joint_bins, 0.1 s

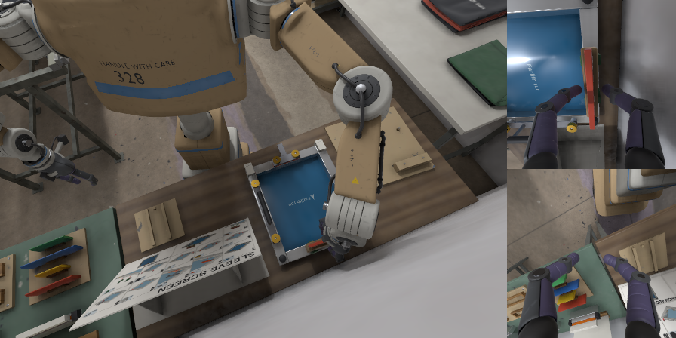R joints 93 54 -98 138 -85 -4 92, 263 -306 161, 0 0 -100, 15 99 0, 37, tips 0 -27 146, 0 26 146. L joints 91 35 -118 57 -68 15 -49, 465 412 98, -2 1 -100, 96 27 -1, 30, tips 0 24 145, 0 -23 147. Torso joints 631. Base. Camera 564 248 836, -41 -5 -91, 4 100 -7

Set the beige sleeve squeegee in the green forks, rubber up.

128 128 128 128 128 128 128 74 128 128 128 128 128 128 135 133 131 138 122 126 131 68 128 128 128 128 128 128 128 128 128 128
